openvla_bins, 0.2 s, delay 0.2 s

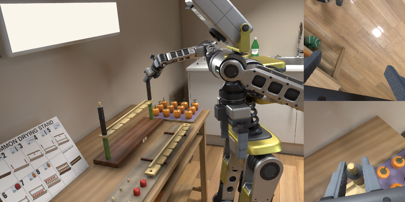R -32 -139 1723, -45 49 74, 73 -28 63, 25. L 221 115 731, 9 95 31, 10 30 -95, 110. Base. Camera 1489, -9 -95 -31

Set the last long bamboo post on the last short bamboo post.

128 128 128 128 128 128 0 128 128 128 128 128 128 255 128 128 128
